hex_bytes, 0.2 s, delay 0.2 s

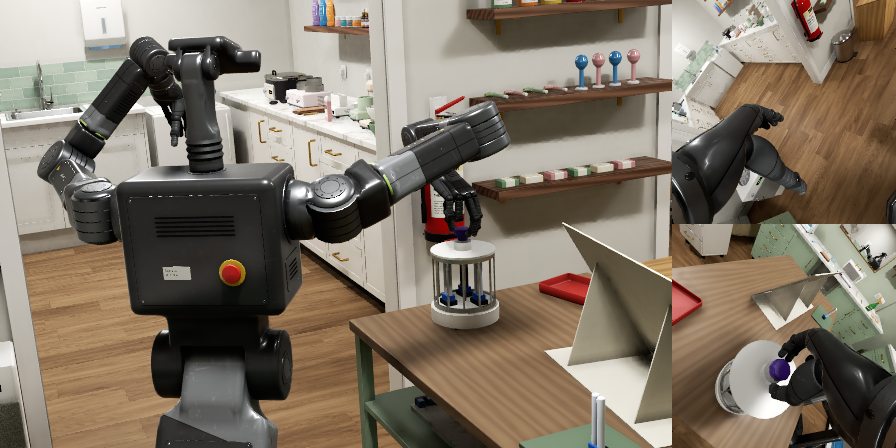R 238 530 1934, 0 100 0, 57 0 -82, 44, tips 16 17 124, 23 76 126, 7 76 125, -10 41 66, -21 39 59. L -377 316 2116, 0 100 0, -19 0 -98, 96, tips 15 12 123, 21 -106 124, 4 -106 125, -13 -107 122, -28 -104 102. Base. Camera 1625, -2 25 97, 100 7 0

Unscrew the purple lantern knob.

80080080080080080099A7F18398008107B98018007D2806800800800800800800800800800800800800000800800800800800800800800800800800800800800800800800800
